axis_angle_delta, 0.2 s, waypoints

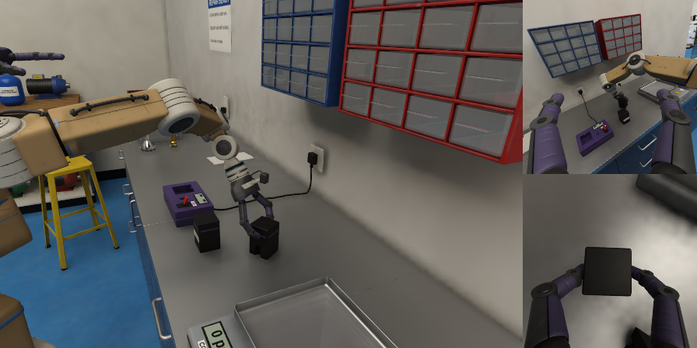R 419 -587 74, -14 -51 -85, -97 26 0, 51, tips 0 -37 146, 0 31 146. L 301 -56 476, 28 -96 -7, -95 -27 -16, 126, tips 0 75 146, 0 -74 147. Camera -322 -845 551, 87 31 -38, 35 -94 2

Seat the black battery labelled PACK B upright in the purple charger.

right position: 0.0 0.0 3.6; rotation: -0.88 -0.33 -0.34 0.1; gripper: 3.6; thumb: 0.0 3.5 -1.2; index: 0.0 -4.9 -2.4
left position: 0.0 0.1 0.0; rotation: -0.68 -0.71 -0.17 0.1
